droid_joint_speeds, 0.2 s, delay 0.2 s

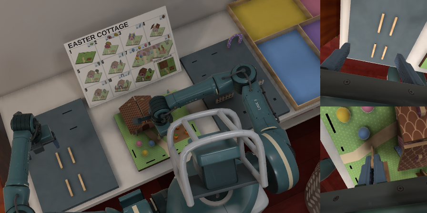R joints 85 15 -98 98 -96 81 -6, 404 3 70, 0 0 -100, 100 0 0, 4. L joints 127 68 -125 93 -77 89 21, 451 420 216, 0 0 -100, 1 -100 0, 90. Torso joints 380. Base. Camera -272 242 1614, 45 -16 -88, -41 -91 -4

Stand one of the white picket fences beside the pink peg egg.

[0.00, 0.00, 0.00, 0.00, 0.00, 0.00, 0.00, 0.86, 0.00, 0.00, 0.00, 0.00, 0.00, 0.00, 0.00, 0.18, 0.000, 0.000, 0.000, 0.00]
